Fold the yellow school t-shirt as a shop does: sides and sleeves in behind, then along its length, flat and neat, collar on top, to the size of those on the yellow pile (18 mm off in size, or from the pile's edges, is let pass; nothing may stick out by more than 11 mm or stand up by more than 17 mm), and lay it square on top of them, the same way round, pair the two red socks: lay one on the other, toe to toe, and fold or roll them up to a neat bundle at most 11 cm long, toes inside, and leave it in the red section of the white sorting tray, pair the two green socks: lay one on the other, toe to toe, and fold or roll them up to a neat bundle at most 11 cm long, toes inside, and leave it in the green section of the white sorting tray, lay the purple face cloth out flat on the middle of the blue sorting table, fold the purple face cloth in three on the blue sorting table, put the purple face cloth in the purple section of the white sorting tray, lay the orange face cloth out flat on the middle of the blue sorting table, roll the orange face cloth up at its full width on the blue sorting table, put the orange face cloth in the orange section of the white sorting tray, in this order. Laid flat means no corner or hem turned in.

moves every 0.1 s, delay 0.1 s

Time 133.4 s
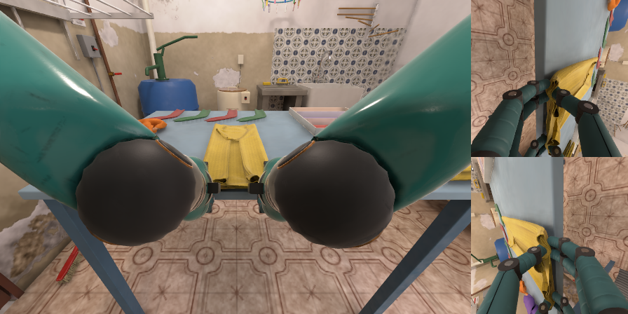C528 R516554319500562578499578438000t500490646i512505648m488506647e575474285 L484554319502562578501422562000t500509647i512493648m488494647e425473286 E500529

hold
hold
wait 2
R501499497498500500500 L500499498498499500500
R501497494496500500500 L500498495496499500500
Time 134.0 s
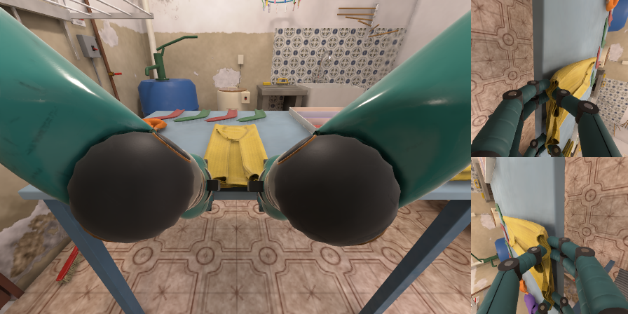C528 R516554318500562578499578438000t500490646i512505648m488506647e575473285 L484554319501562578501422562000t500509647i512493648m488494647e425472286 E500529

R500495490494500500500e502488500 L501495490494500500500
R500494487492500500500 L501494487492500500500
R500492487491500500500 L500493486491500500500e498485500
R500492487490500499500 L500494486491500501500
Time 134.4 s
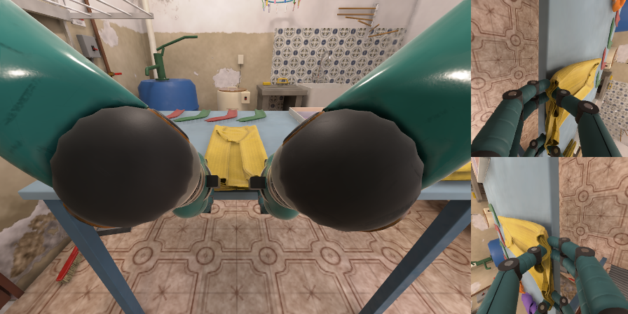C528 R516552314500570572499572430000t500490646i512505648m488506647e577468285 L484552314501570572500428570000t500509647i512493648m488494647e424468286 E500529

R500493488491500499500t500517492 L500493487491500501500
R501492489491500500500 L500492488491500500500
R500492488491500500500 L500492488491499500500
R500491488491500500500 L501491487491499500500
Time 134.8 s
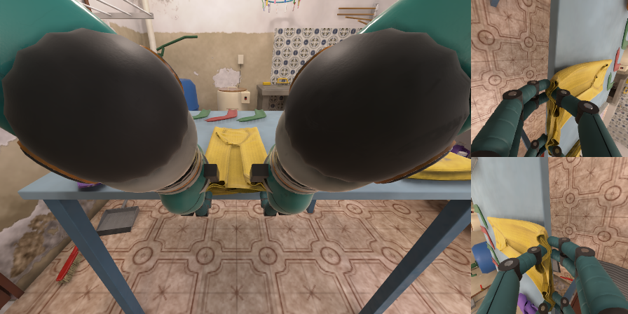C528 R516549308500579562499562421000t500490646i512505648m488506647e579463284 L484549309500578562501438578000t500508647i512493648m488494647e422463286 E500529

R500491488492500500500 L501491488492500500500
R500490488492500500500e503486498 L500491489492500500500
R500491488493500500500e502486498 L500490489492500500500
R500490489493500500500 L500489489493500500500
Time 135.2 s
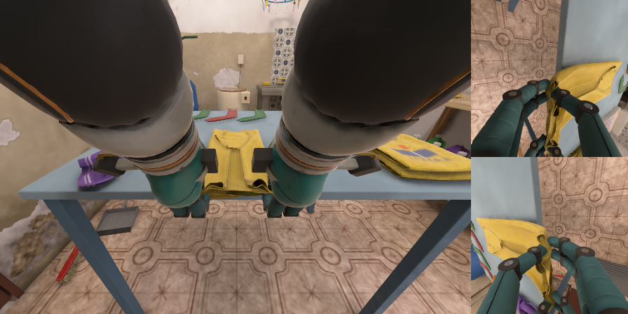C528 R516545303501585552499552415000t500490646i512505648m488506647e580458284 L484545303500585552500448585000t500508647i512493648m488494647e420458285 E500529

R500491489492500500500 L500490489493500500500
R500491490492500500500 L501490489493500500500
R500490490493500500500 L501490489492500500500
R500489490493500500500 L500489489492500500500e498487497
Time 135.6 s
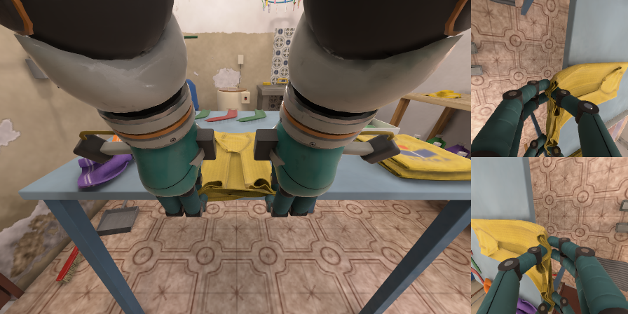C528 R516541298500591542499542409000t500490646i512505648m488506647e582454282 L485541298500590543500457590000t500508647i512493648m488493647e418454284 E500529

R500488490493500500500 L499490490493500500500e498487497
R500488490492500500500 L500490490493500500500
R500488490493500500500 L500490491493500500500
R499488490493500500500 L499490491493500500500
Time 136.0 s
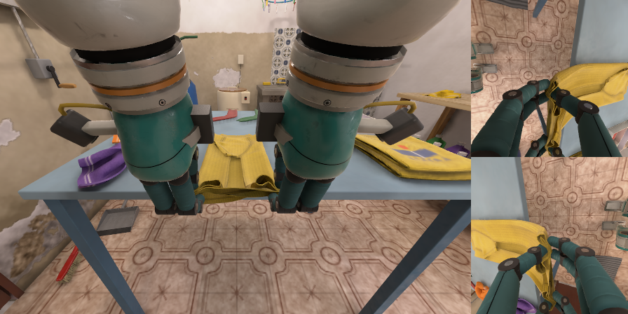C528 R516536293500595532499532405000t500490646i512505648m488506647e584449281 L485536293500594533500467594000t500508647i512493648m488493647e417449282 E500529

R500489490494500500500 L499490491494500500500
R500489491494500500500 L500489491494500500500
R500488490494500500500 L500489491494500501500
R501488491494500500500 L500489490494500500500
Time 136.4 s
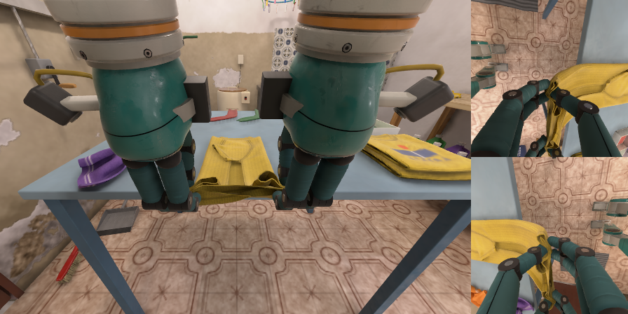C528 R516532289500597525499525403000t500490646i512505648m488506647e585447280 L484532290500597525500475597000t500508647i512493648m488493647e416447281 E500529

R501489491493500500500e502490496 L500488490493500500500
R500489492493500499500e501491497 L500488491493500500500
R499488492494500499500e501493497 L500487492494500500500
R499489493494500500500e502495498 L499488493494500500500
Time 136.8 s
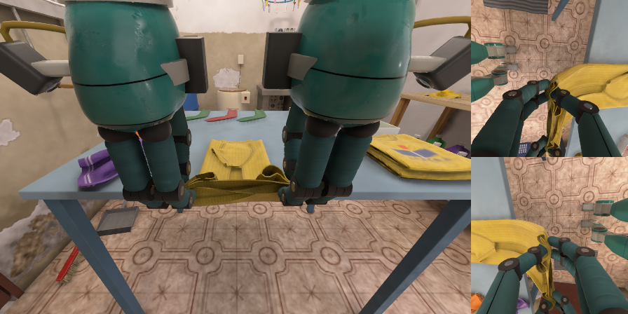C528 R516526285501599515499515401000t500490646i512505648m488506647e586443278 L484527285500599515501485599000t500508647i512493648m488493647e414443280 E500529

R499490494495500500500 L500489493495500500500
R500492494495500500500 L500492493495500500500
R501492496496500500500 L499492495496500500500
R501495497 L499495497
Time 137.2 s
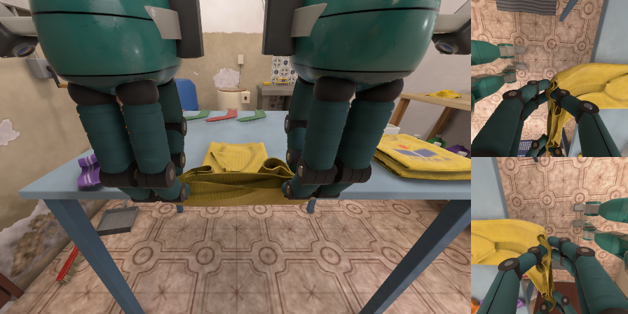C528 R516522282500600507499507400000t500490646i512505648m488506647e587441278 L484522282500600508501492600000t500508647i512493648m488493647e413441279 E500529

R500498498499500500500
hold
hold
R500499503 L500498503499500500500
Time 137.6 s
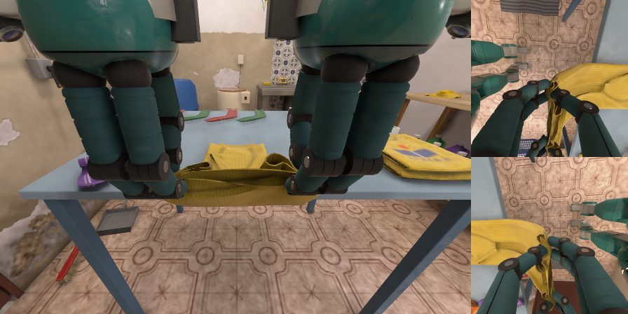C528 R516521281500600506499506400000t500490646i512505648m488506647e587441277 L484521281500600507500493600000t500508647i512493648m488493647e412441279 E500529

R500497506499500500500 L500496506
R500495510 L501494510499500500500
R500493513499500500500 L501493513498500500500
R500492514499500500500 L501492515
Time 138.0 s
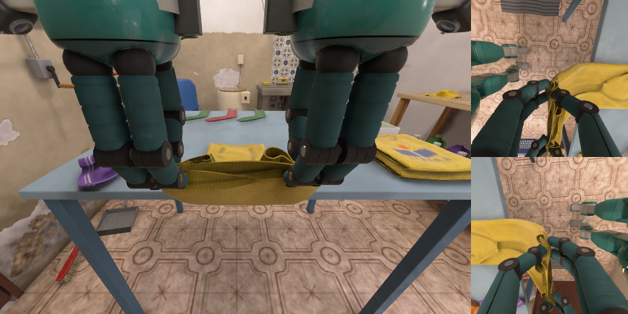C528 R516519285500600505499505400000t500490646i512505648m488506647e588441277 L484519284500600505500495600000t500508647i512493648m488493647e412441279 E500529

R500492514498500500500 L500492515498500500500
R500492514 L501491514
R500493514499500500500 L501492514499500500500
R500493515499500500500 L501492514499501501500
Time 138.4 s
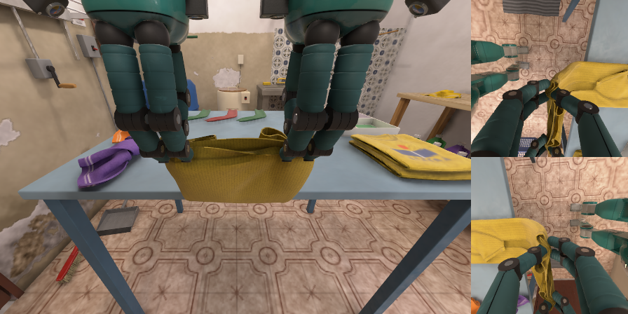C528 R516516291500600503499503400000t500490646i512505648m488506647e588440277 L485516291500600502500498600000t500508647i512493648m488493647e413441279 E500529

R499493514498500500500 L500493514498501500500
R499494512 L500494513
R499496509499500500500 L499495511499500500500
R500497506 L500496508
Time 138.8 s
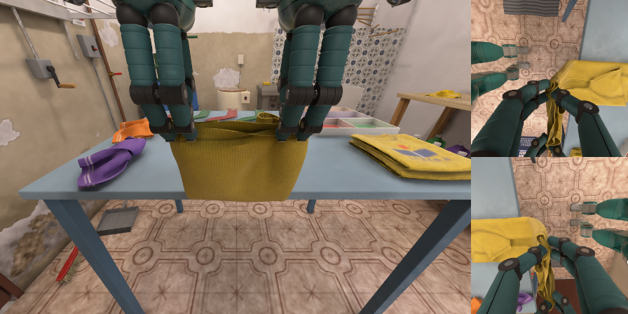C528 R516513296500600500499500400000t500490646i512505648m488506647e587441278 L485513296500600500501500600000t500508647i512493648m488493647e413441279 E500529

R500498505 L500498506
L500499503e502497499
hold
hold
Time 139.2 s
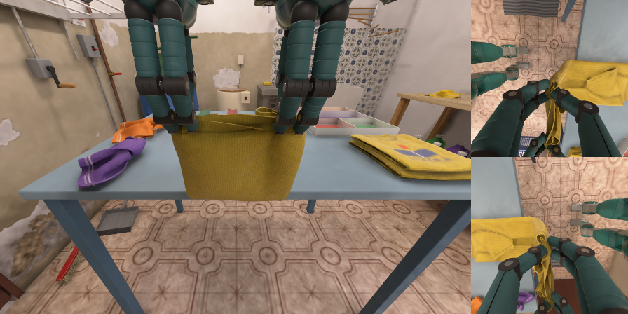C528 R516513298500600500499500400000t500490646i512505648m488506647e586441277 L484512298500600500501500600000t500508647i512493648m488493647e414440279 E500529

L500501499499500500500
hold
hold
L500500500
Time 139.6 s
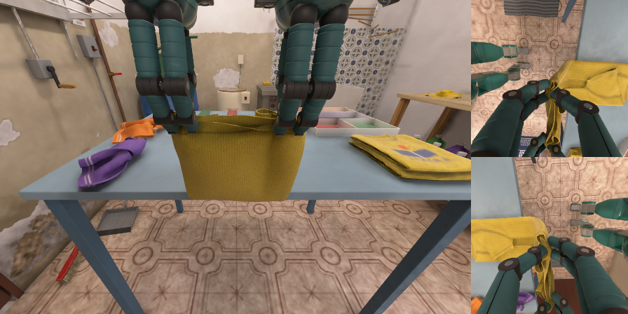C528 R516513298500600500499500400000t500490646i512505648m488506647e586441278 L484512298500600499501501600000t500508647i512493648m488493647e414440279 E500529

hold
B506500500
B518500500
B534500500
B547500500
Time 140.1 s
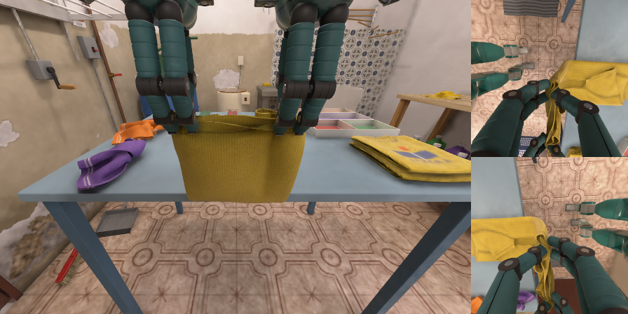C528 R516513298500600501499501400000t500490646i512505648m488506647e586441279 L484512298500600500501500600000t500508647i512493648m488493647e414441280 E500529

B555500501
R500501503499500500500 B556500501
B551500500
B540500500
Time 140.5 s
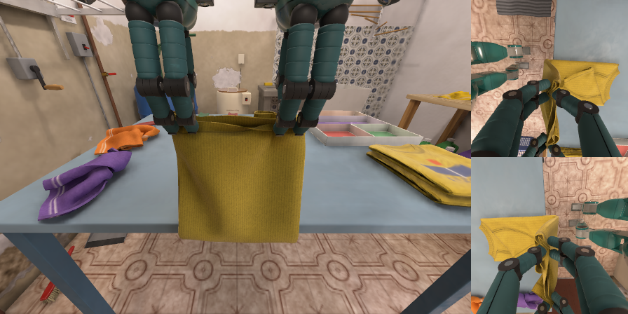C529 R516513298500600500499500400000t500490646i512505648m488506647e586441280 L484513298500600499501501600000t500508647i512493648m488493647e414440281 E500529

R500499497 B525500500
B510500500
hold
hold
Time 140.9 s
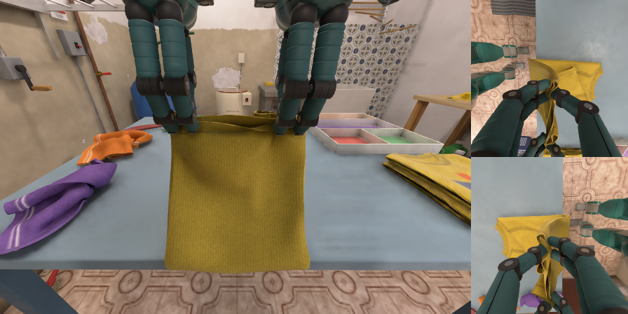C529 R516513298500600499499499400000t500490646i512505648m488506647e586441277 L484513298500600499501501600000t500508647i512493648m488493647e414440278 E500529

hold
hold
hold
hold
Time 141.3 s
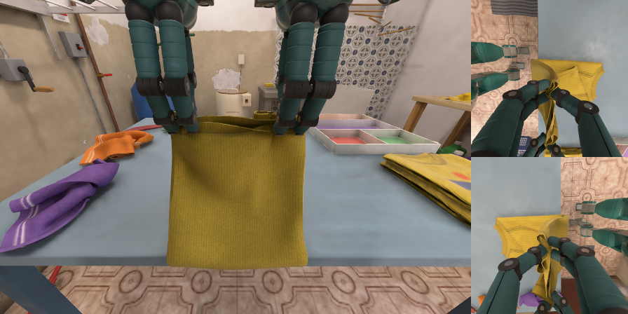C528 R516513298500600500499500400000t500490646i512505648m488506647e586441278 L484513298500600499501501600000t500508647i512493648m488493647e414441279 E500529

hold
hold
hold
hold
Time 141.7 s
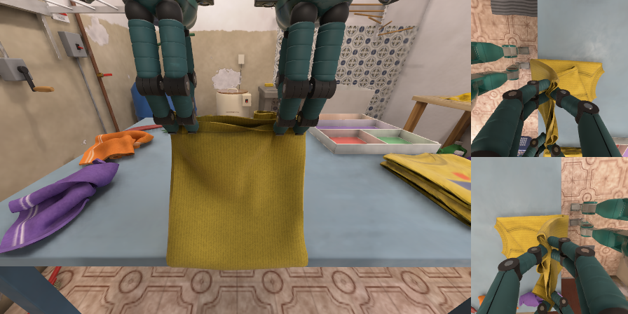C528 R516513298500600500499500400000t500490646i512505648m488506647e586441278 L484512298500600499501501600000t500508647i512493648m488493647e414441279 E500529

hold
R500501502 L500502503
R500504506 L500504507
R500506510 L500506511
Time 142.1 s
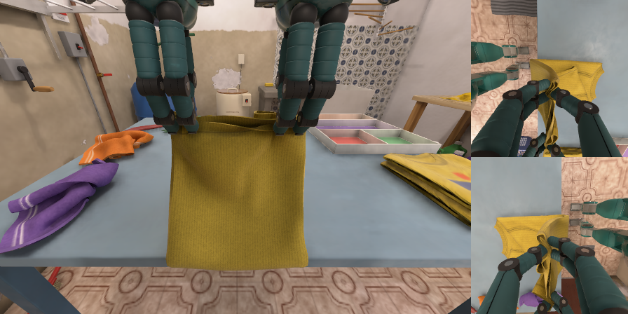C528 R516513298500600500499500400000t500490646i512505648m488506647e586442278 L484513299500600499501501600000t500508647i512493648m488493647e414441279 E500529

R500507513499500500500 L500508514499500500500
R500509514 L500509514
R501511514 L500510513
R502510514500500500500 L500509513500500500500
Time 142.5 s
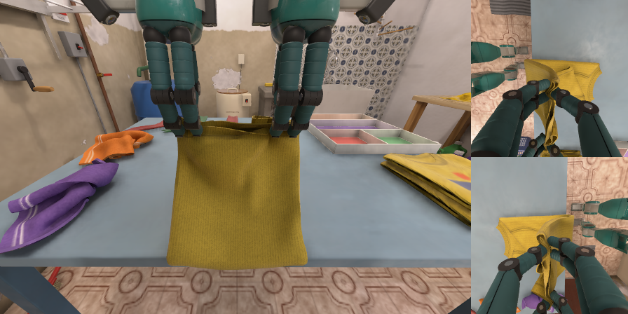C528 R516517304500600499499499400000t500490646i512505648m488506647e584445279 L485516305500600498501502600000t500508647i512493648m488493647e416444281 E500529

R501510514499500500500 L500509513
R501511514 L500509514
R501510513 L500510514499500500500
R501509513500500500500 L500510513
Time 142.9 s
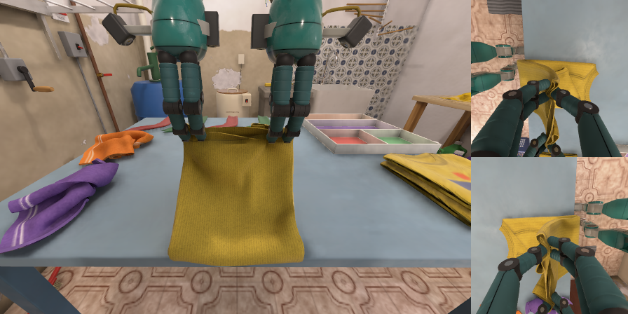C528 R516521310500600497499497400000t500490646i512505648m488506647e583448281 L485520310500600498501502600000t500508647i512493648m488493647e418448282 E500529

R501510513 L499511512
R501511513499500500500 L500512511500500500500
R500511513 L500512512
R500511512 L500511512499500500500
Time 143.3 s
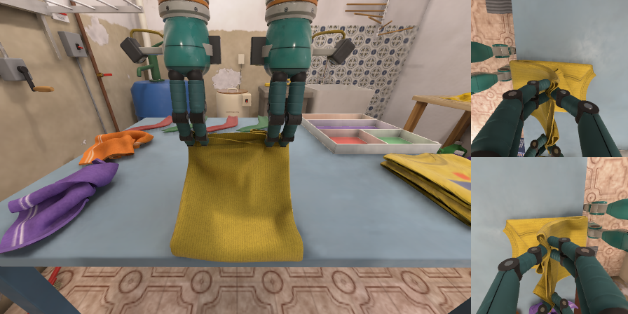C528 R517526315500600496499496400000t500490646i512505648m488506647e580452283 L485525316500600496501504600000t500508647i512493648m488493647e421452284 E500529

R500511512500500500500 L501511512
R500511513 L501511512
R500512512 L500512512
R500512511499500500500 L499512511500500500500
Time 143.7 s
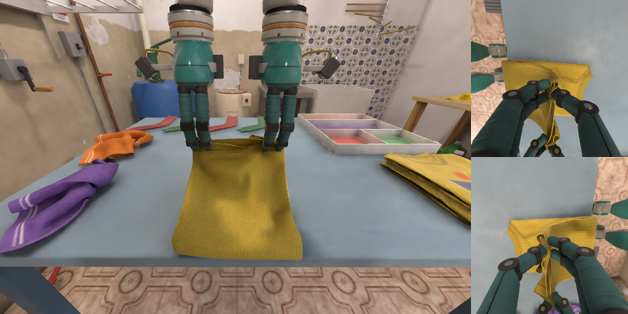C528 R516530321500600496499496400000t500490646i512505648m488506647e578456284 L485530321500600495501505600000t500508646i512493648m488493647e424456285 E500529

R499513511 L499512511
R499513511 L500512511
R500513511 L501512511499500500500
R500512512500500500500 L501512510
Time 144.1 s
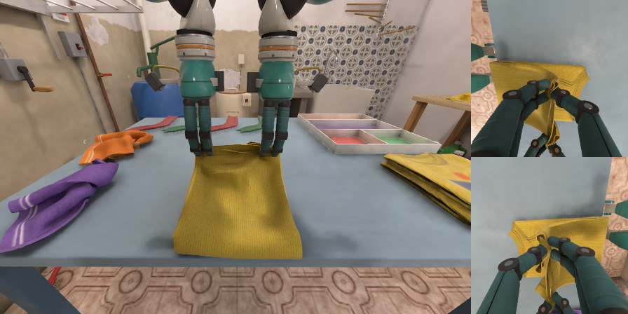C528 R516536325500600495499495400000t500490646i512505648m488506647e574460285 L485535326500600495501505600000t500508646i512493648m488493647e427460286 E500529

R500512512 L501512510
R500513511 L499512511
R500514510500500500500 L499513511
R500513510 L499513512
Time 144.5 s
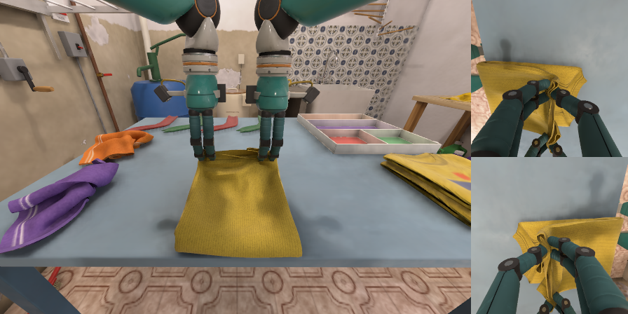C528 R517541330500600494499494400000t500490646i512505648m488506647e570465286 L485541330500600494501506600000t500508646i512493648m488493647e430464287 E500529

R501512511 L500513511
R501511511 L500511510
R500510509 L500509508
R499507507 L500506507
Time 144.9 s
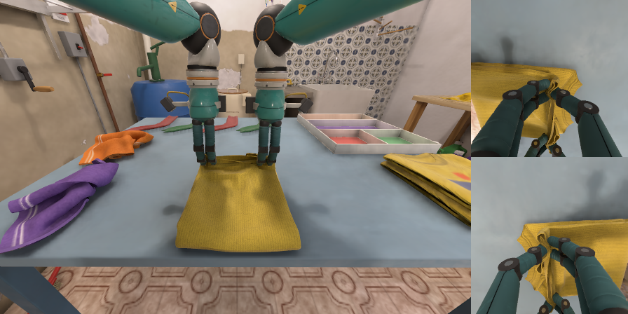C528 R517547335500600494499494400000t500490646i512505648m488506647e566469286 L485546335500600494501506600000t500508646i512493648m488493647e434468287 E500529

R500505505 L500505505
L500503503
hold
R500500500
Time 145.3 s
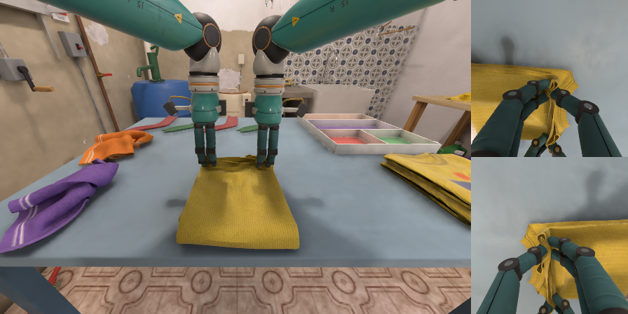C528 R517548336500600494499494400000t500490646i512505648m488506647e565470287 L485547337500600494501506600000t500508646i512493648m488493647e436469287 E500529

hold
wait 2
R500500500499500500500 L500501501499500500500
R500500501 L501502503
R501502503498500500500 L502503504499500500500
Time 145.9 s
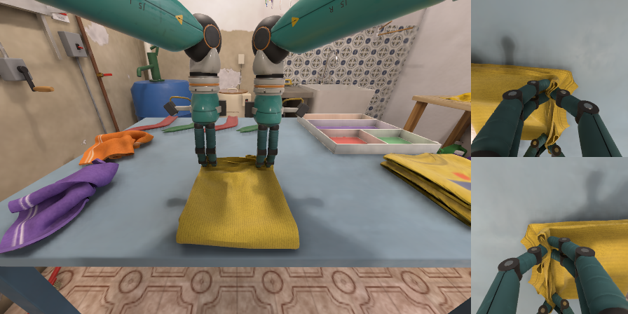C528 R517548336500600494499494400000t500490646i512505648m488506647e565470287 L485548337500600493501507600000t500508646i512493648m488493647e436470287 E500529

R502502504 L502503505498500500500
R501503504498500500500 L501504505
R501503505498500500500 L501504505498500500500
R501504505 L500504506
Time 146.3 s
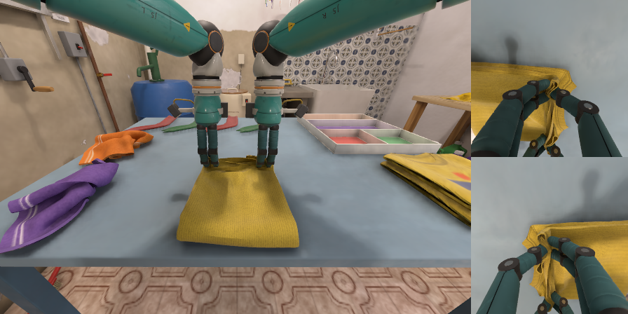C528 R517550338500600490499490400000t500490646i512505648m488506647e561472287 L485550339500600491501509600000t500508646i512493648m488493647e441473287 E500529

R500503506499500500500 L501504506498500500500
R500503506498500500500 L500504506
R500504506498500500500 L500504506498500500500
R500504505498500500500 L500504506
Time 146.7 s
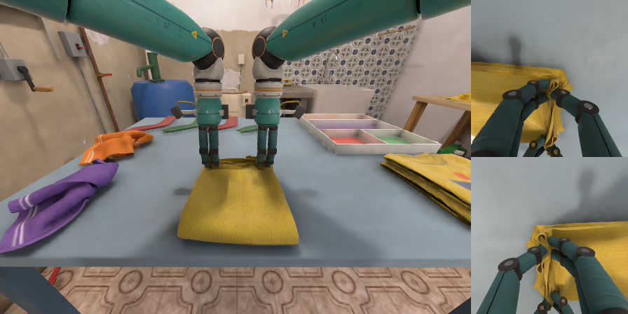C528 R517551341500599488499488401000t500490646i512505648m488506647e556475287 L486551342500599488501512599000t500508646i512493648m488493647e448476287 E500529

R500504504498500500500 L500504504499500500500
R501503503 L500504503499500500500
R500502502 L500503502499500500500
hold
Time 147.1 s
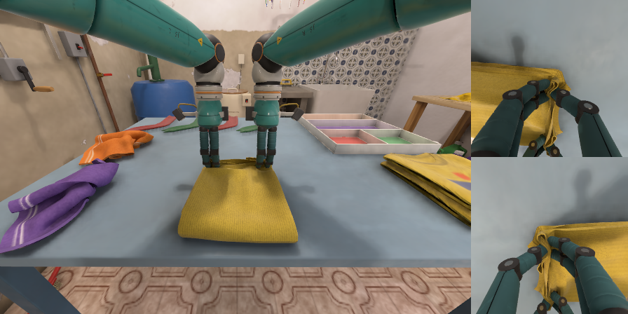C528 R517552342500599486499486401000t500490646i512505648m488506647e553477286 L486553343500599486501514599000t500508646i512493648m488493647e452478286 E500529

L500500501
hold
hold
R501501502503500500500 L501500501503500500500
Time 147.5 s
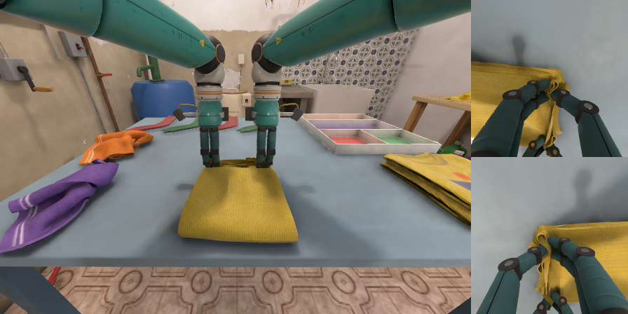C528 R517552342500599486499486401000t500490646i512505648m488506647e552477286 L486553343500599486501514599000t500508646i512493648m488493647e454479285 E500529

R501502504506500500500t500513494i500491495m500491495 L501500501507500500500t500487494i500511495m500509496
R500501504509500500500t500500498i500504498m500503498 L500500502509500500500t500501497i500498497m500497498
R500501504510500500500t500500499i500504499m500502499 L500501503510500500500t500501499i500499498m500499499
R501500505510500500500t500490499i500512499m500511499 L500501504511500500500t500510500i500490499m500490500
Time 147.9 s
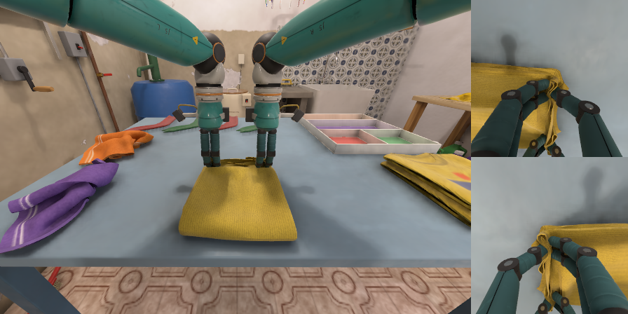C528 R518553344500600498499498400002t500490645i512508647m488509646e560474287 L486553344500600498501502600001t500509645i512492646m488491646e444475287 E500529

R500501507510500500500t500486500i500515500m500514500 L500501506511500499500t500515500i500486500m500486500
R500501509510500500500m500513500 L500501509510500499500i500487500m500486500
R500501510510500500500t500495500i500505500m500506500 L500502510509500500500t500506499i500494500m500494500
R501500511509500500500t500501500m500500501 L500501511509500500500t500500499i500499500m500499500
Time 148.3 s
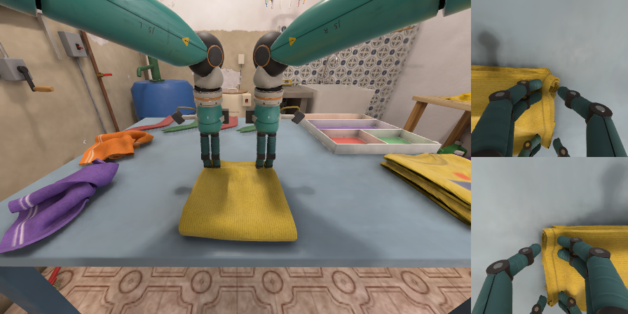C528 R518553348501599513499513401028t500477645i512521647m488522646e564472287 L486554348500599513501487599027t500523645i512479646m488478646e439472287 E500529

R501500511508500500500t500502500m500498500 L500499510508500500500t500498500
R500499510508500500500i500499500 L500498510507500500500
R500498510507500500500t500498500i500502500m500502500 L500497510507500500500t500502500i500498500m500498500
R502493508506500500500t500497500 L499492507507500500500t500503500
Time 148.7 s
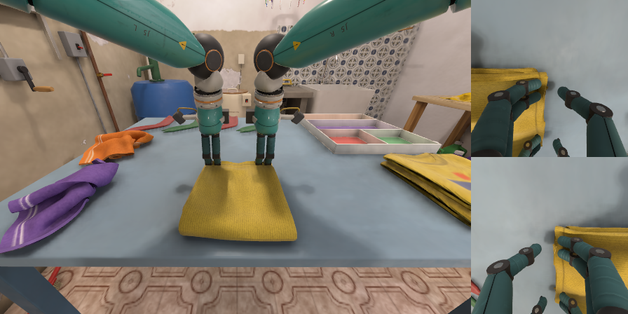C528 R518553353501597524499524403025t500478645i512521646m488521646e565471287 L486553353500597524501476597026t500522645i512479646m488479646e437471287 E500529

R504486505505500500500t500496500i500504500m500504500 L496486504505500500500t500505500i500495500m500496500
R506477499t500494500i500506500m500506500 L493476500503500500500t500506500i500494500m500494500
R507471493501500500500 L491469494
R508466485m500504500e521470495 L490464484e477468495
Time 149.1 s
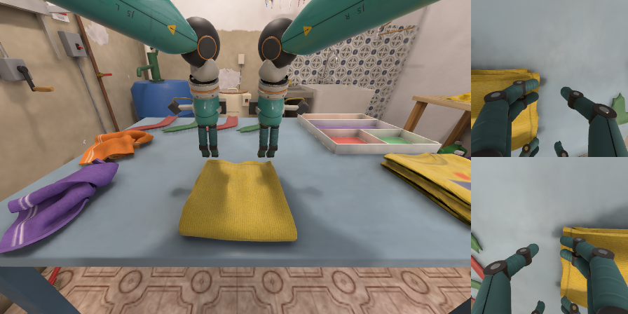C528 R520544353501596529499529404037t500472645i512526647m488526647e571464286 L483543353500596529501471596038t500528645i512473646m488473646e431464287 E500529

R507467478 L490465477
R505479484 L494477482
R502493494
L500501500
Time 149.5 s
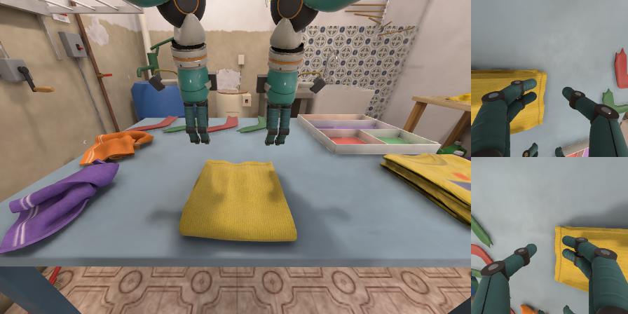C528 R522535347501596529499529404040t500471645i512528647m488528647e577456284 L481534346500596529501471596040t500529645i512472646m488472646e425455285 E500529

R500500501
hold
hold
hold
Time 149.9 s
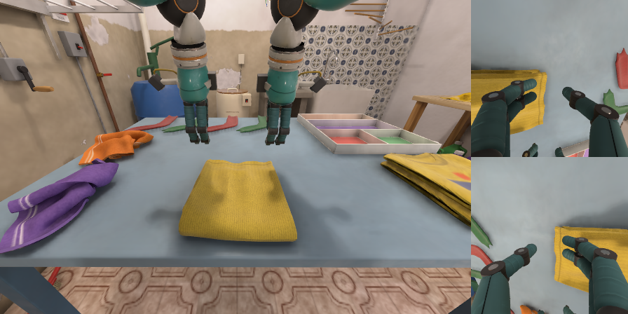C528 R522535347501596529499529404040t500471645i512528647m488528647e577456284 L481533346500596529501471596040t500529645i512472646m488472646e424455285 E500529

R500500499 L500500500
hold
hold
hold
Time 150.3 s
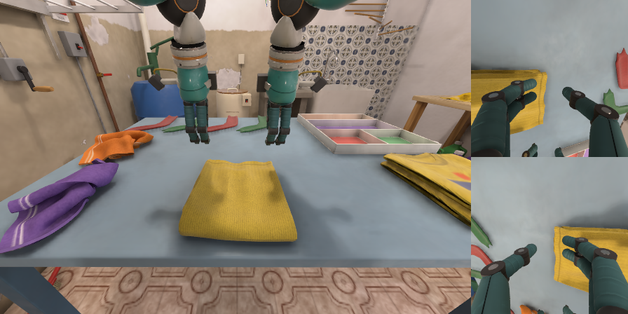C528 R522534346501596529499529404040t500471645i512528647m488528647e577456284 L481533346500596529501471596040t500529645i512472646m488472646e424455285 E500529

hold
B499499502
B498497506
R500500500 B497494513
B495491520
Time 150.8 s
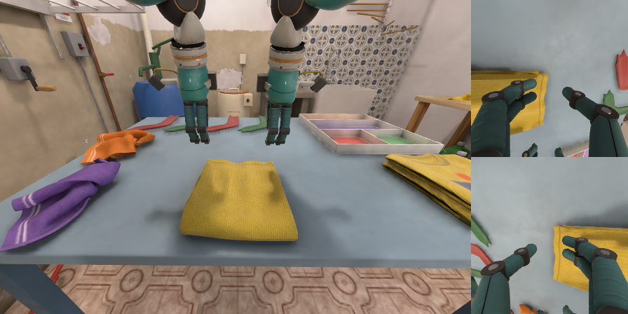C528 R522534346501596529499529404040t500471645i512528647m488528647e577456284 L481533346500596529501471596040t500529645i512472646m488472646e425455285 E500529

B494487527
B492484533
B491481540
B489478546
